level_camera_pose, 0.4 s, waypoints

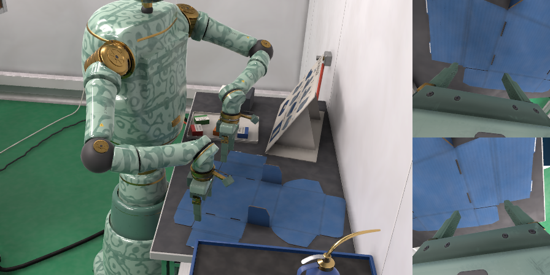R 18 994 1279, 3 99 11, -28 12 -95, 100. L 103 993 1579, -3 99 -14, -26 -14 -95, 100. Base. Camera 1912, 1 51 86, 100 -3 0
R505749570503599511472512405100 L526748645497599486474486405100 B500500500

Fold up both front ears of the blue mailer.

R492761571502600509473510404100 L514761650497599488474488404100
